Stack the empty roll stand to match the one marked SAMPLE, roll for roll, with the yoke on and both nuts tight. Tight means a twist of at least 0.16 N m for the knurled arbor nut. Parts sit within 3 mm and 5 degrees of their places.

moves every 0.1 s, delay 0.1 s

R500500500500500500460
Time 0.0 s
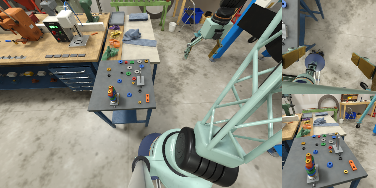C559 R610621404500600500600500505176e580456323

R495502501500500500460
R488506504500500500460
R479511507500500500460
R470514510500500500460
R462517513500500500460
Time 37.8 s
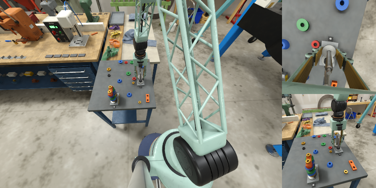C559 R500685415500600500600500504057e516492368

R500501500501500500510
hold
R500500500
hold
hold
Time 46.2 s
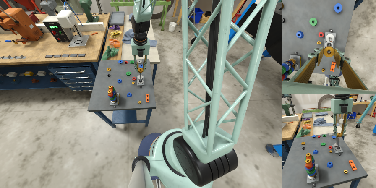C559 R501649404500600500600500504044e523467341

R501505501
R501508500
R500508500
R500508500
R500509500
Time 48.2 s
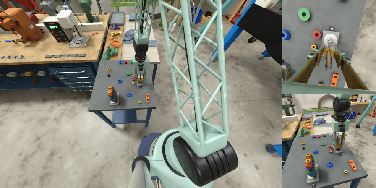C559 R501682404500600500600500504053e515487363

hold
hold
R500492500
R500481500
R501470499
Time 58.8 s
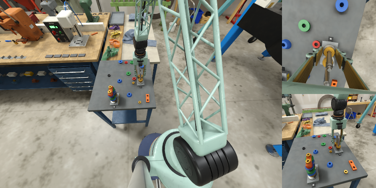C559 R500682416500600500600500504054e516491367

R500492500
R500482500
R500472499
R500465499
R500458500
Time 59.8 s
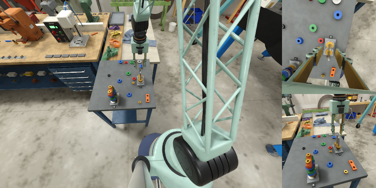C559 R498649411499600501600501504054e521469343

R478486460
R476495458
R475509459
R477522461
R480533465
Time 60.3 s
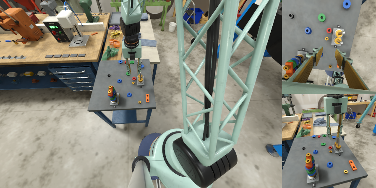C559 R485649389500600502600500504054e513464333

R483538468
R485540471
R486541474
R487540477
R489536481499500501512
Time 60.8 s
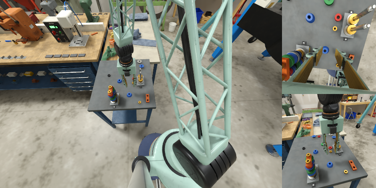C559 R477669375501600501600499504054e500472338

R492530485
R495524489500500501500
R497517494
R498511497
hold
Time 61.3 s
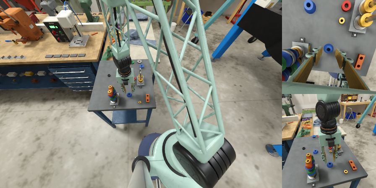C559 R474683369500600501600500504062e489483346

R500501500
hold
hold
hold
hold
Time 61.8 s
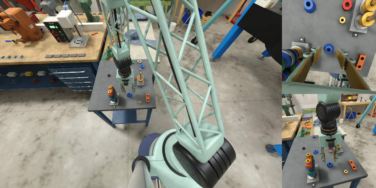C559 R474684369500600500600500504066e489484346

R499509499
R499517499
R498519499
R499517499
R500513500
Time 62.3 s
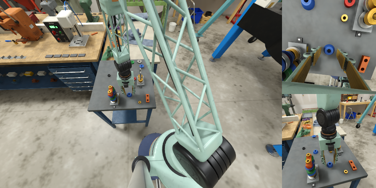C559 R473691368500600500600500504066e485490351

R500510500
R500504500
R500501500
hold
hold
hold
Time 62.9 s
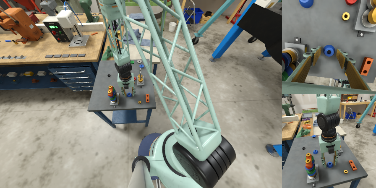C559 R473694368500600500600500504066e484493353

R500500500500500500480
hold
hold
hold
hold
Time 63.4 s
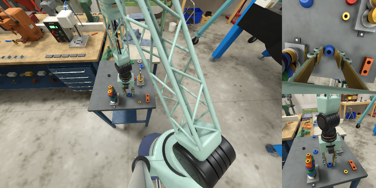C559 R473694368500600500600500504048e484493353

hold
R500492500500500500497
R500482500
R501471500
R501463502
R504455506
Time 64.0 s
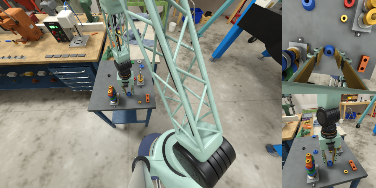C559 R474684368500600501600500504048e490482345

R508452510
R514454518
R518458525
R523464531
R526470534
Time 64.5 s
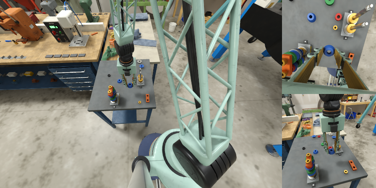C559 R479661376499600501600501504048e504468335

R528475537
R529479538
R526483535
R523488531
R518495525
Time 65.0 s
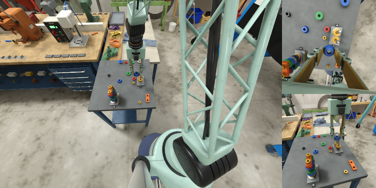C559 R495647396498600499600502504048e521464336

R514502520
R509507512
R504508506
R501505501
hold
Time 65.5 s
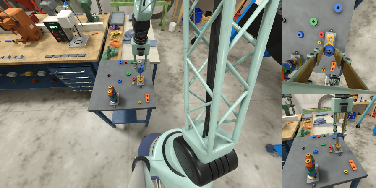C559 R501648404499600499600501504048e523466340

hold
hold
R500503501
R500506500499500500500
R500508500
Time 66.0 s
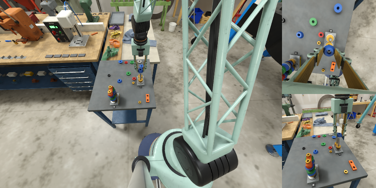C559 R501649404500600500600500504048e522467341

R500508500
R500508500
R500509500
R500510500
R500512500
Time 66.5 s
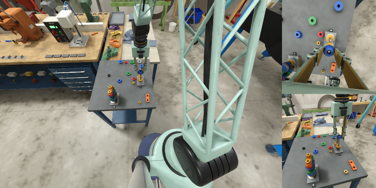C559 R501654404500600499600500504048e521469344

R500517501
R500522501
R500528501
R500531500
R500529500
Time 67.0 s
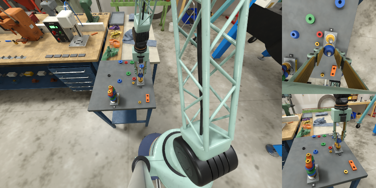C559 R501667404500600499600500504048e518478354

R500524500
R500517500
R500511500
R500506500
R500503500500500500513
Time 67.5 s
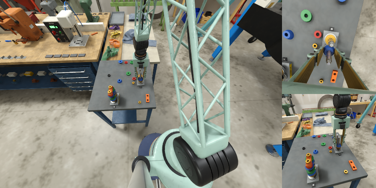C559 R501677404500600499600500504048e516484360

hold
hold
hold
R500500500
hold
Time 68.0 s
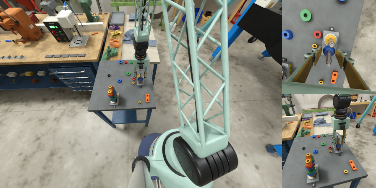C559 R501678404500600499600500504061e516484360

hold
hold
R500491500
R500481500
R500470500
